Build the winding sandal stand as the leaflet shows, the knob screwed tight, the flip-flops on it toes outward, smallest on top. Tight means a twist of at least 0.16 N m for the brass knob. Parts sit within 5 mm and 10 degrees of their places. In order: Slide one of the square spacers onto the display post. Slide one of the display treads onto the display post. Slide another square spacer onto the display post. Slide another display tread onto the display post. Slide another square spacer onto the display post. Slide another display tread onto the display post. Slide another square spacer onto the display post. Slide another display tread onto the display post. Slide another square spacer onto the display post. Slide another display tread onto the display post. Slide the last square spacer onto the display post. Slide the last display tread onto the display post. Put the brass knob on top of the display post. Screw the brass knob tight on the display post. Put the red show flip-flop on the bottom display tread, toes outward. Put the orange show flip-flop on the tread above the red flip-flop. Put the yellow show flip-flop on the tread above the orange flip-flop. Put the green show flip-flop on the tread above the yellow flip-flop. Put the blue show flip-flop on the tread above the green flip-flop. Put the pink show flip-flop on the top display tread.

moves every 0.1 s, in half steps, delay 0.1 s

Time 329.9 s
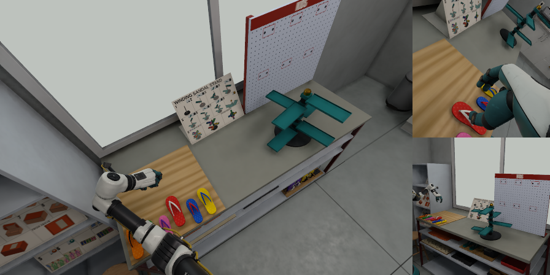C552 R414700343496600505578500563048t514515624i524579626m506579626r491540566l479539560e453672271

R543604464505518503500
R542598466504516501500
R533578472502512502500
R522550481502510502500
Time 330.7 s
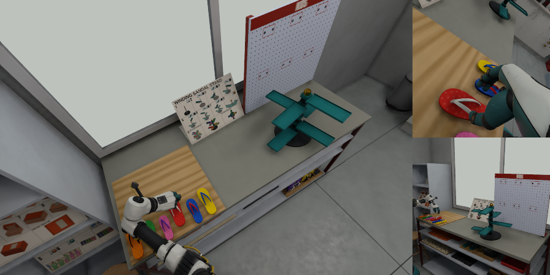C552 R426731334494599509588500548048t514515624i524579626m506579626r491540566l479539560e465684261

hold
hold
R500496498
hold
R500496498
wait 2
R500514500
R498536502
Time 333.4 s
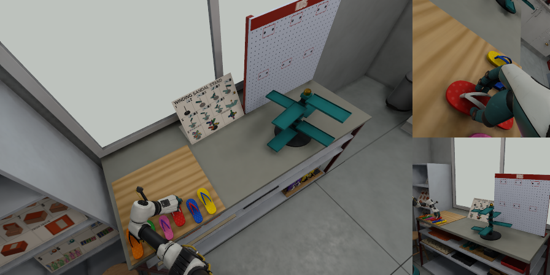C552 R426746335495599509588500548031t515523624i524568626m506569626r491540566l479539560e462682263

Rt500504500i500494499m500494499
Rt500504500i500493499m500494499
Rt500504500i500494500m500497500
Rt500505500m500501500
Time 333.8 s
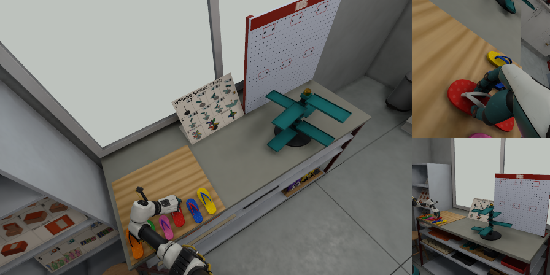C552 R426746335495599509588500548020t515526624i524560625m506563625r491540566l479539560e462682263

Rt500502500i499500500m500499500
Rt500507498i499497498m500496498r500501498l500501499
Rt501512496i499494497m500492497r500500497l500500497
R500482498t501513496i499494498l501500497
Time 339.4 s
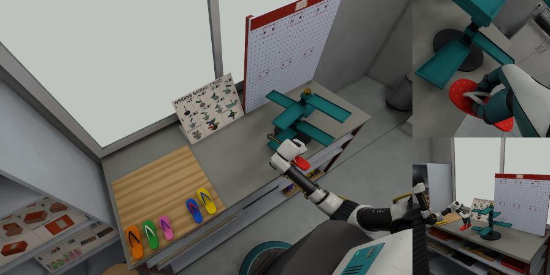C552 R579725388499600507571495571010t515532623i524556624m506559624r490543556l478542551e603694298

R501488475497452503500
R500488471497446505500
R499488469497444505500
R500488471497444503500
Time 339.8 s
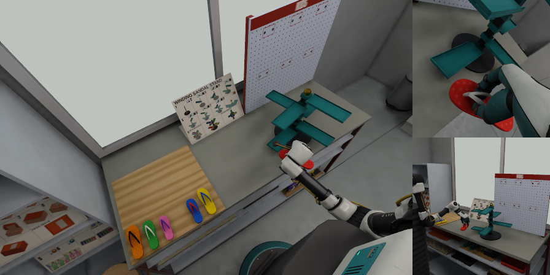C552 R579723383495600503542499591010t515532623i524556624m506559624r490543556l478542551e616694292

R498490472497442503500
R496494472497444503500t501510498
R493496471498444502500
R488502472501444504500
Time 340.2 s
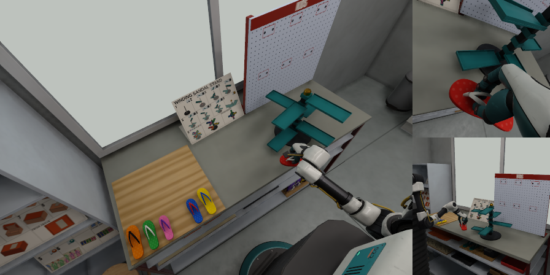C552 R579722377493600499506502600010t515532623i524556624m506559624r490543556l478542551e628691290

R482510475501444506500
R478524484506444509500
R477538497509446512500
R485550514511448514500
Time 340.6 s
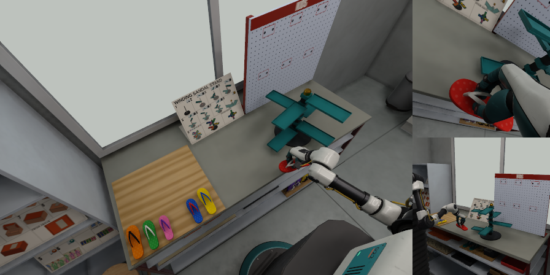C552 R575726372489599498460498592010t515532624i524556624m506559624r490543556l478542551e644685291

R499550533512452516500
R533534554515462513500
R565510571518476506500
R589488576518490500500
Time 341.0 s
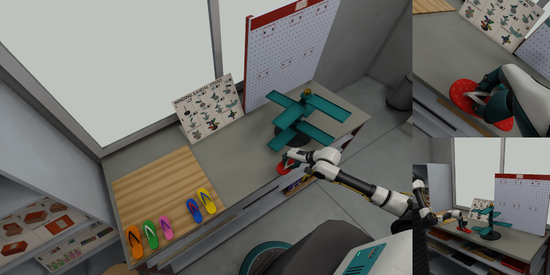C552 R578734380480598503434485573010t515532624i524556624m506559624r490543556l478542551e655675301

R589472576516498497500
R553472582511502493500
R508480588506504492500
R467492583503504493500
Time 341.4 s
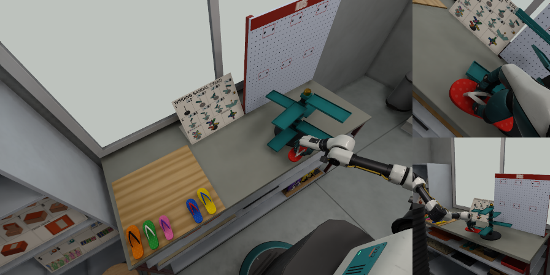C552 R593731396482598511432480570010t515532624i524556624m506559624r490543556l478542551e661664311

R448500571499502494500
R445504557497500495500
R455506545497500495500
R463506535497500495500
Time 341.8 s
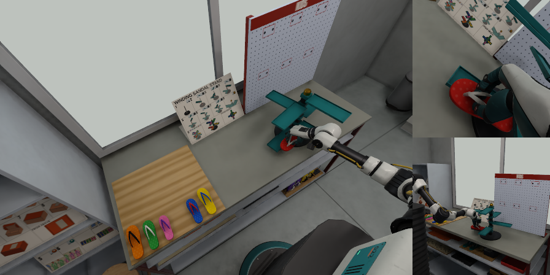C552 R584731413487599510432483571010t515532624i524556624m506559624r490543556l478542551e639676320

R469504527495500495500
R476504522
R480502519497500497500
R488500509
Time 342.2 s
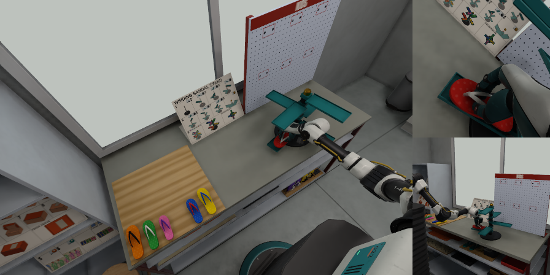C552 R578733419489599507431488572010t515532624i524556624m506559624r490543556l478542551e627678325

R495496503
hold
hold
hold
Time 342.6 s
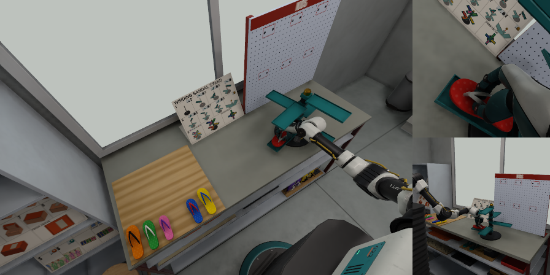C552 R577733420490599506431489572010t515532624i524556624m506559624r490543556l478542551e626678326

hold
R500498498
R502498498
hold
hold
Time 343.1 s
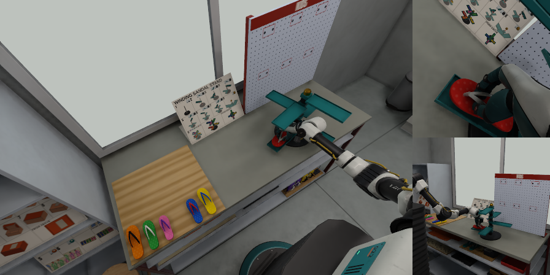C552 R577733420490599506431489572010t515532624i524556624m506559624r490543556l478542551e626678326

hold
R497498497499500496500
R497502497499500494500
R497506497499500494500
R500508498497500495500
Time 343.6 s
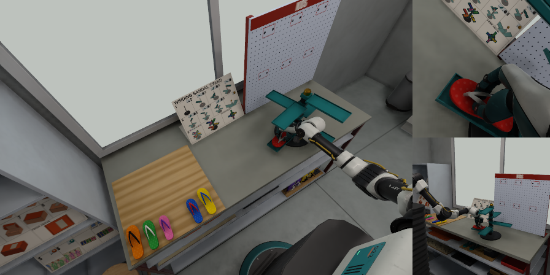C552 R577735420494600506431491572010t515532624i524556624m506559624r490543556l478542551e624678326

R498506498495500495500
R498506498495500495500
hold
hold
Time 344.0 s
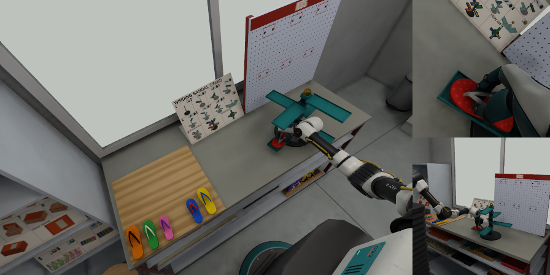C552 R577737420496600502431496572010t515532624i524556624m506559624r490543556l478542551e622678327

R500496498
hold
Rt501507498i499496498m500496498
Rt500502500i500499500m500499500
Rt500499500i500501500m500501500
Rt500497500i500503500m500503500
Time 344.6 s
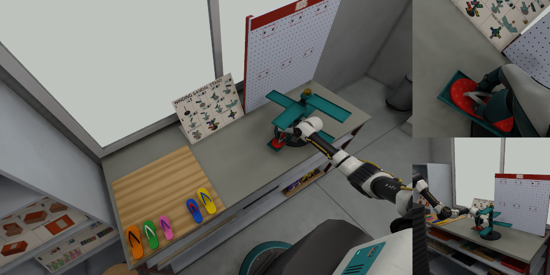C552 R577737420496600502431496572011t515532624i524556624m506559624r490543556l478542551e621678327

Rt500495500i500505500m500505500
Rt500482500i501518500m500519500r500498504l500499504
Rt500473500i502534500m500530500r500499503l500499503
Rt500481500i499530499m500529499r500498507l501498506
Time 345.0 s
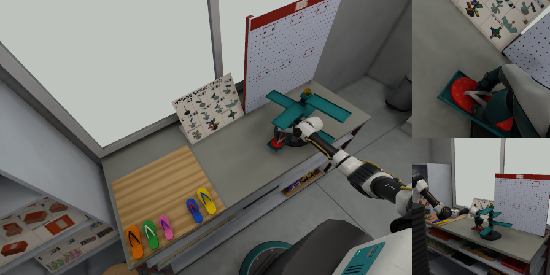C552 R577737420497600502431496572025t515525624i524563625m506566625r490543557l478541552e621678327

Ri499514500m500512500r500499504l500499503
Rt500499500i499500500m500500501r500500504l500500503
Ri500496501m500495501r500500502l500500502
Rr500500502
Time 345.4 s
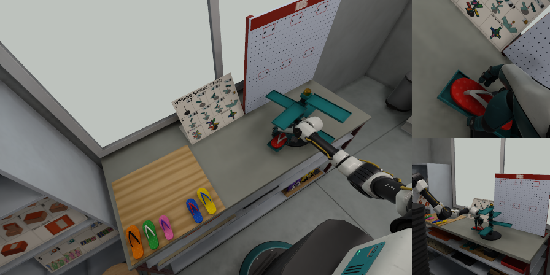C552 R577737420496600502431496572068t515506624i524589625m506590625r490541563l478540557e621678327

Rr500500502
Rr500500502l501500501
Rr500499501
R500494498
R502486498505500505500
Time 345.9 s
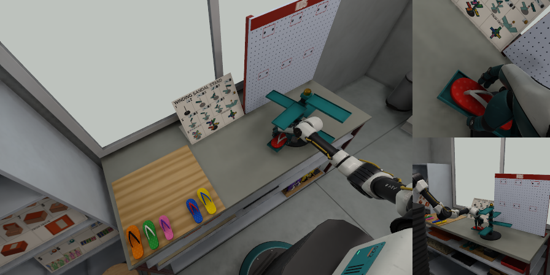C552 R577737420497600502431496572066t515506624i524587625m506587625r490540566l479539559e621678327

R501474496510500510500
R504468491515500511500
R509468486515500511500
R521476473510500510500
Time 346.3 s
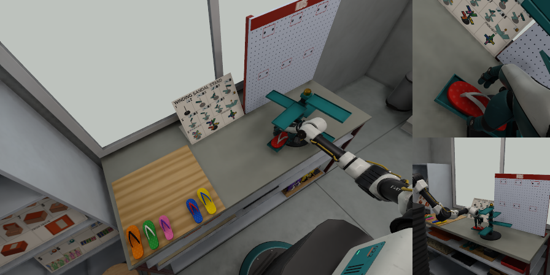C552 R577732419490599510431486571066t515506624i524587625m506587625r490540566l479539559e627678325

R532482460508500506500
R542488448505500505500
R550492440
R560496429
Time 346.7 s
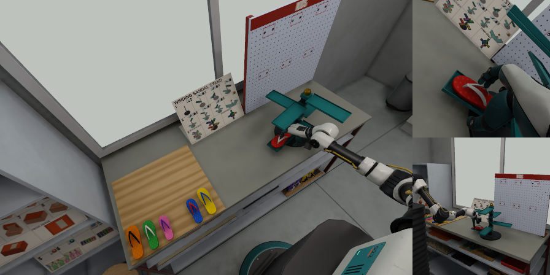C552 R586729409486598516432479570066t515506624i524587625m506587625r490540566l479539559e648673316

R559498423
R532498423
R501496430
R478496448
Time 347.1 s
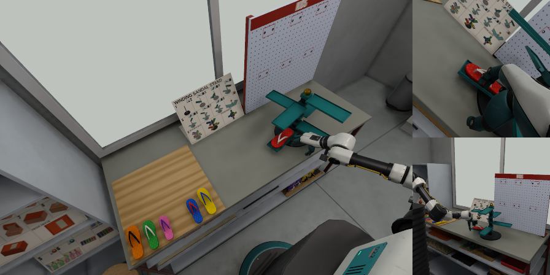C552 R594729395485598516432479570066t515506624i524587625m506587625r490540566l479539559e662664310

R472498465
R480498482
hold
hold
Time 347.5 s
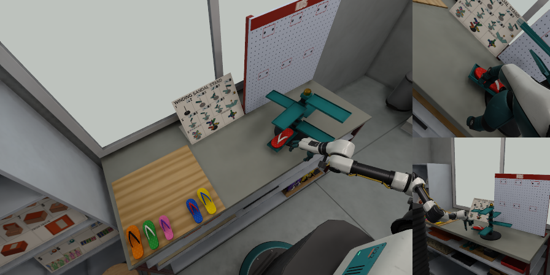C552 R590729389486598515432479570066t515506624i524587625m506587625r490540566l479539559e663665305

hold
hold
hold
R496498499
R494498499
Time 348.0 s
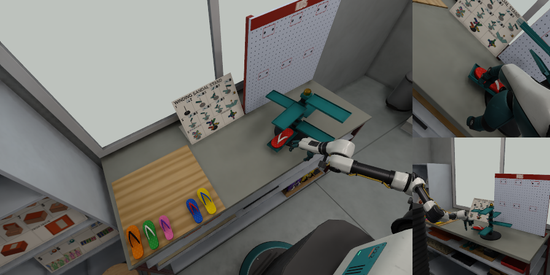C552 R590729389486598515432479570066t515506624i524587625m506587625r490540566l479539559e663665305

hold
hold
hold
B500500502
B502501507
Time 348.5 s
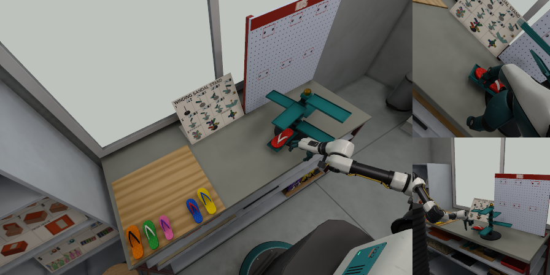C552 R590729389485598515432479570066t515506624i524587625m506587625r490540566l479539559e663666305

B504502514
B505503522
B507504531
B509506538
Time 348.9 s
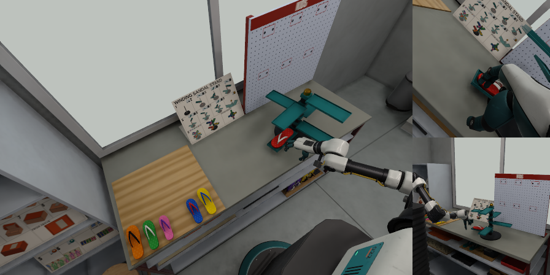C552 R583729390485598515429479567066t515506624i524587625m506587625r490540566l479539559e659666309

B511507545
B512508551
B514509557
B515510563
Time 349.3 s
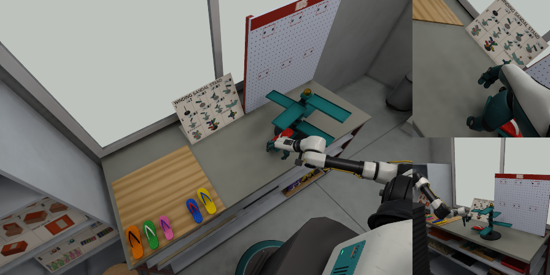C552 R558729392483598513421479557066t515506624i524587625m506587625r490540566l479539559e645666322

B515510568
B516511571
B518512575
B518512578
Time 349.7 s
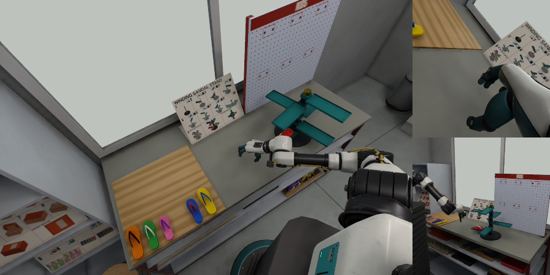C552 R517729387481598508410479538066t515506624i524587625m506587625r490540566l479539559e613666340

R498498498 B519513581
B519513583
B519513582
B519513581
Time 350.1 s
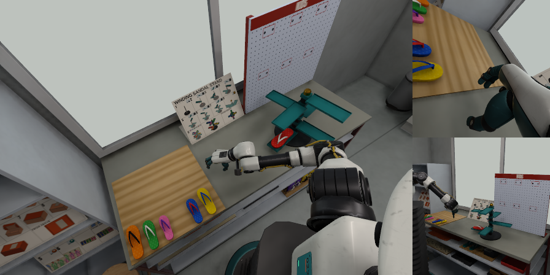C552 R479729374479598504404479517066t515506624i524587625m506587625r490540566l479539559e587666348

B519513581
B518513580
B517512577
B517512575
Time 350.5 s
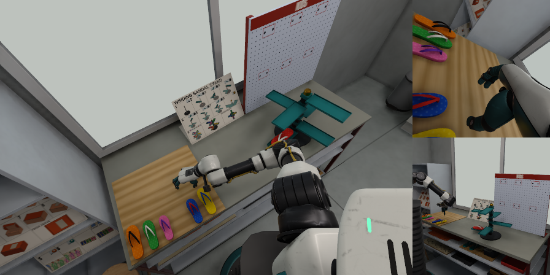C552 R437729346479598498403479490066t515506624i524587625m506587625r490540566l479539559e544666351

B516511570
B516510566
B514509560
B513509554
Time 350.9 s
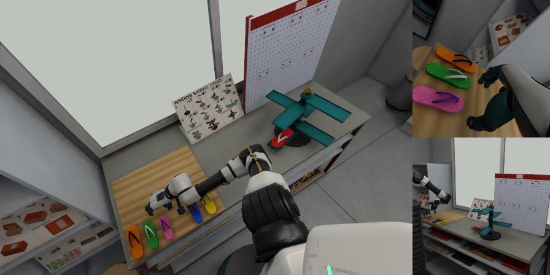C552 R414729321480598494406479472066t515506624i524587625m506587625r490540566l479539559e522666347

B511508548
B510506542
B508505536
B506504527
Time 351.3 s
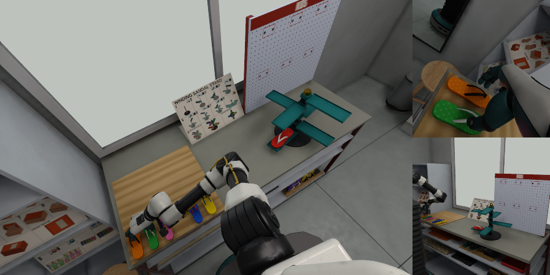C552 R398729295481598491412479457066t515506624i524587625m506587625r490540566l479539559e498666338

B505503519
B503501512
hold
hold
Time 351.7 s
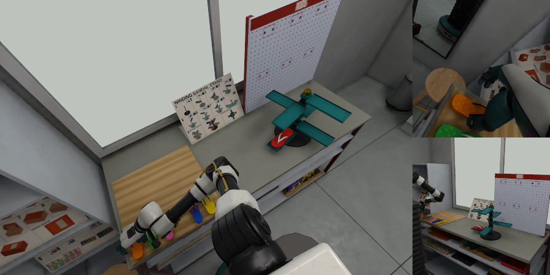C552 R394729287482598490414479453066t515506624i524587625m506587625r490540566l479539559e493666336

hold
hold
hold
R498498498
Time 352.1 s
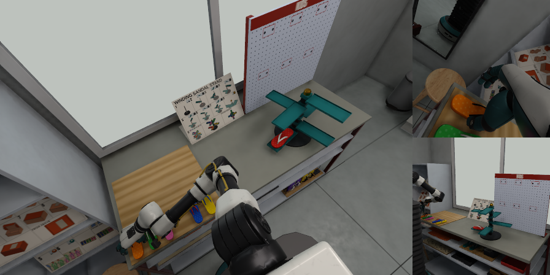C552 R394729287481598490415479453066t515506624i524587625m506587625r490540566l479539559e493666336

R484500512503500495500
R469500525508500488500
R451502540510502481500
R443502546512502479500
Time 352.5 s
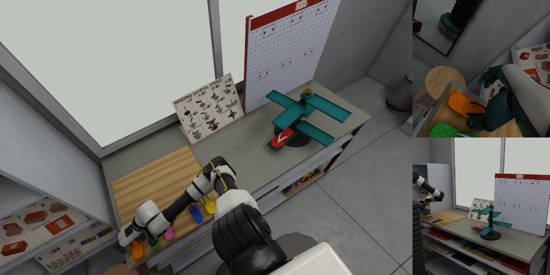C552 R391729290485599492414483452066t515506624i524587625m506587625r490540566l479539559e490665336

R449500538510500481500
R461500525509500484500
R480498511
hold
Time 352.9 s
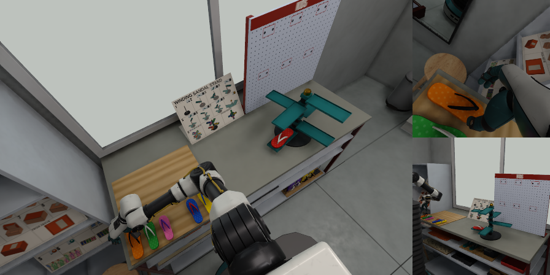C552 R380731299500600499412500452066t515506624i524587625m506587625r490540566l479539559e477667330

R502496500
hold
R502500500t500506500i500494500m500495500
R500518498
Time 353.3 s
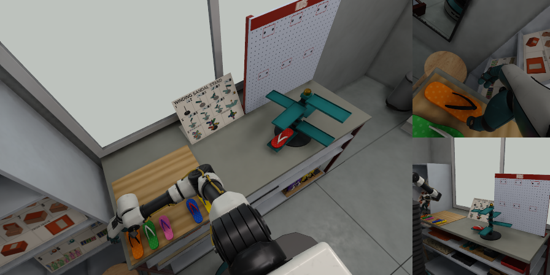C552 R380730299500600500412500452066t515506624i524587625m506587625r490540566l479539559e477667330

R498538498i500495500m500495500
R498552498t500505500i500495500m500495500
R500554500m500495500
R500546500i500498500m500499500
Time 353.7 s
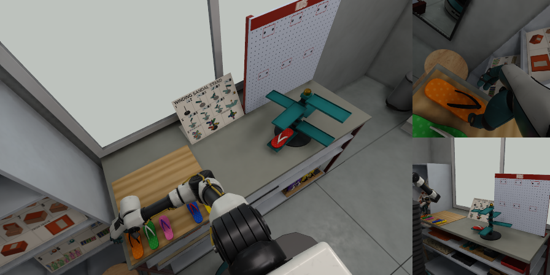C552 R379738300500600500412500452054t515512624i524580625m506581625r490540566l479539559e477672325

R500532498t501508500i500496500m500497500r500500498l500500499
R500516498t500502500i500499500m500499500r500501500l500499500
R502504498t500506499i500496499m500495499r500500499l500500499
Rt500497500i500502500m500501500r500500501l500500501
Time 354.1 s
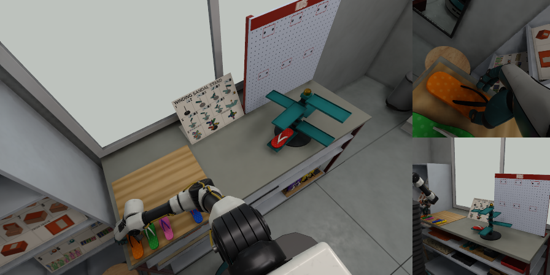C552 R379746300500600500412500452043t515519624i524576625m506578625r490540565l479539559e476676319

Rm500501500
hold
hold
Rt500505500i500495500m500495500
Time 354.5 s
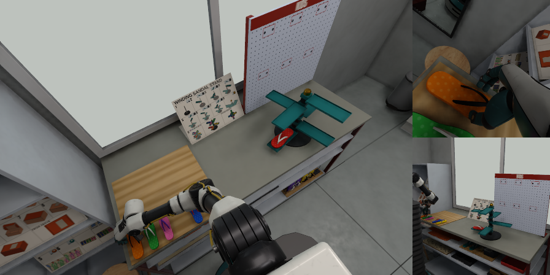C552 R379746300500600500412500452047t515516624i524578625m506578625r490540566l478539560e476676319

hold
Rt500505500i500495500m500495500
Rt500504500i500495500m500495500
Rt500504500i500495500m500495500
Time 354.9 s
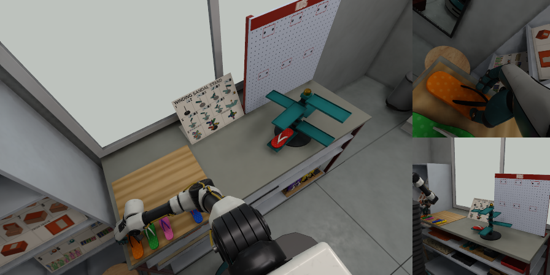C552 R379746300500600500412500452036t515521624i524573625m506572625r490540566l478539560e476676319

Ri500495500m500495500
Rt500504500i500495500m500495500
Rt500504500i500495500m500495500
Rt500504500i500495500m500495500
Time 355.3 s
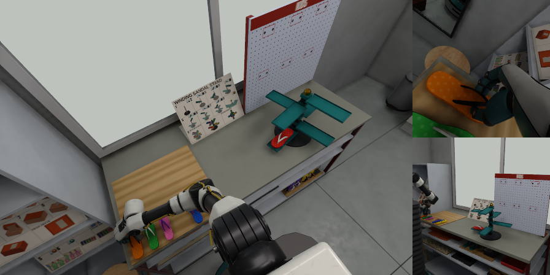C552 R379746300500600500412500452024t515526624i524565625m506565625r490540566l478539560e476676319

Rt500504500i500495500m500495500
Rt500499500i500501500m500495500
Ri500501500m500495500
Rt500504499i500497499m500499499
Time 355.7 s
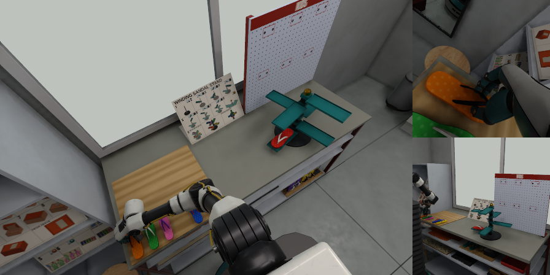C552 R379746300500600500412500452022t515525625i524565626m506559626r490540566l478539560e476676319

Rt501511498i499494499m500499499r500500499l500500499
Rt501515497i499492498m500496498r500500497l501500497
R500484500500498500500i499493498m500496498
R500460502498494498500i499491498m500495498r500500497l501501497
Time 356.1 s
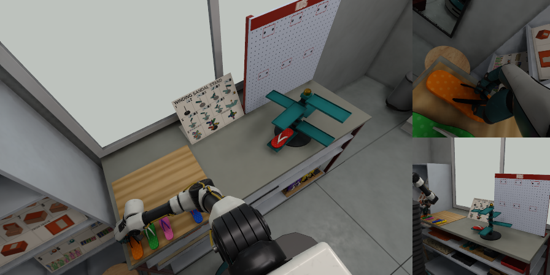C552 R379745300500600500412500452014t515531624i524562625m506558624r490540563l479539557e476675320

R503438503496492499500r500500497l501500498
R508422506493494497500t501511497i499491497l500500498
R516430509494504499500r500500497l500500498
R528454508496518501500t502513496i498491497m499496498l500500498
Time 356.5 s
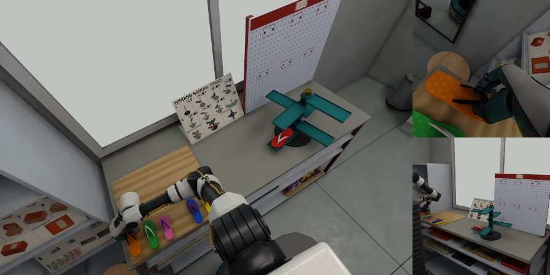C552 R380731302501600496414499450013t515531624i524561625m507557624r490540560l479540554e477665332

R536480506497526503500r500501497l500501498
R536488506497528505500l500501498
R536492506499528504500
R534492507498526502500t502512497i499492498r500501498l500501499
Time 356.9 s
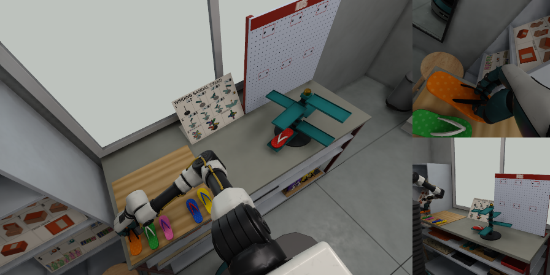C552 R387729303497600495406496465012t515532624i523561625m506557624r490541558l479541552e482659339

R532490507498526502500
R532490507499526504500
R533492509499526504500r499502499
R533492509499528504500
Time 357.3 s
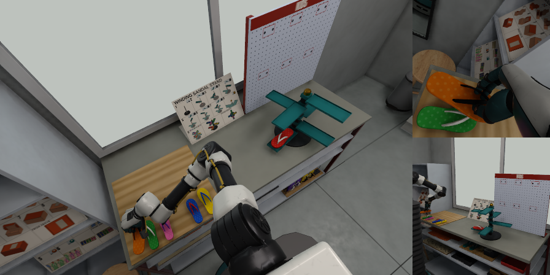C552 R393727305494600495402493484012t515532624i523561626m506557624r490542556l478541551e488653344

R537490508501530504500
R539490508501532504500
R543488509501536504500
R547486510499540506500
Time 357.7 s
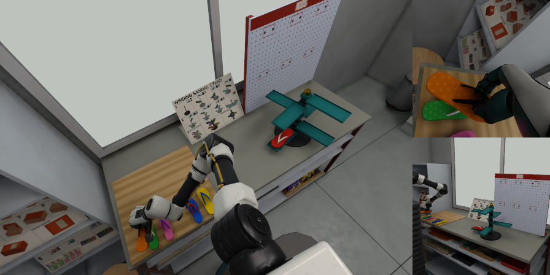C552 R403725308489599498401489510012t515532624i523561626m506557624r490543556l478542551e491643349

R543488511501538506500
R535490509501530504500
R521492503500520502500
R510496500
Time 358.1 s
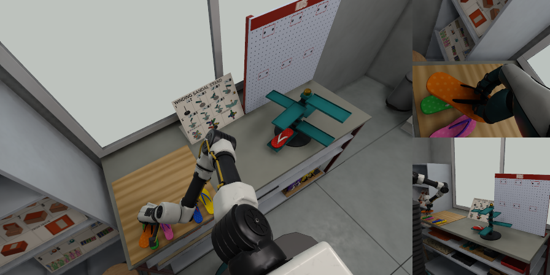C552 R410723310485599501406485532012t515532624i523561626m506557624r490543556l478542551e493642350

R502498498
hold
hold
B499500498
